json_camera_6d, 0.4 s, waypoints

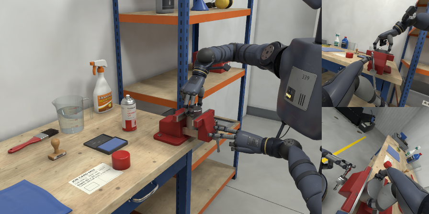R 133 14 1164, 1 94 35, -59 29 -75, 53, tips 15 13 124, 24 81 126, 7 81 125, -10 43 56, -22 42 51. L 276 124 1132, -29 17 94, 91 35 22, 96, tips 15 12 123, 29 -137 104, -6 -154 101, -9 -33 67, -20 -34 63. Camera 1458, -1 -94 -35
{"right": {"position": [0.133, 0.014, 1.164], "rotation": [0.809, 0.200, -0.553, -0.588, 0.291, -0.755], "gripper": 0.053, "thumb": [0.015, 0.013, 0.124], "index": [0.024, 0.081, 0.126], "middle": [0.007, 0.081, 0.125], "ring": [-0.010, 0.043, 0.056], "little": [-0.022, 0.042, 0.051]}, "left": {"position": [0.276, 0.124, 1.132], "rotation": [0.289, -0.922, 0.258, 0.912, 0.348, 0.219], "gripper": 0.096, "thumb": [0.015, 0.012, 0.123], "index": [0.029, -0.137, 0.104], "middle": [-0.006, -0.154, 0.101], "ring": [-0.009, -0.033, 0.067], "little": [-0.020, -0.034, 0.063]}}

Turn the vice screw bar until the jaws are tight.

{"right": {"position": [0.134, 0.014, 1.164], "rotation": [0.808, 0.201, -0.554, -0.589, 0.290, -0.754], "gripper": 0.039, "thumb": [0.016, 0.037, 0.120], "index": [0.023, 0.071, 0.124], "middle": [0.006, 0.069, 0.123], "ring": [-0.011, 0.043, 0.055], "little": [-0.021, 0.042, 0.051]}, "left": {"position": [0.281, 0.117, 1.137], "rotation": [0.303, -0.917, 0.260, 0.908, 0.361, 0.214], "gripper": 0.096, "thumb": [0.015, 0.012, 0.123], "index": [0.032, -0.136, 0.105], "middle": [-0.006, -0.154, 0.101], "ring": [-0.010, -0.033, 0.068], "little": [-0.018, -0.034, 0.063]}}
